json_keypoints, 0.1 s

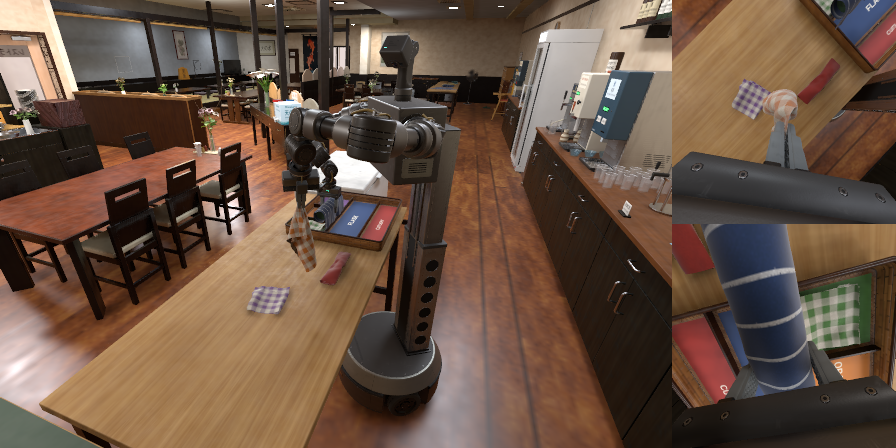R 280 -267 147, 0 0 -100, 84 -54 0, 59. L 471 239 406, 0 -31 -95, -100 1 0, 2. Base. Camera 567 1246 841, -19 -87 -45, -98 21 0
{"right": {"points": [280.3, -267.5, 267.4, 247.0, -245.9, 147.4, 313.7, -288.8, 147.4]}, "left": {"points": [471.5, 276.2, 520.0, 459.8, 239.0, 406.0, 482.0, 238.9, 405.9]}, "base": [0.0, 0.0, 0.000]}

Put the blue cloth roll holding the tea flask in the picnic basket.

{"right": {"points": [256.3, -292.5, 265.3, 226.9, -273.6, 145.4, 285.2, -311.2, 145.2]}, "left": {"points": [471.2, 276.7, 519.8, 460.5, 239.5, 405.8, 480.8, 239.4, 405.8]}, "base": [0.2, 0.0, 0.000]}
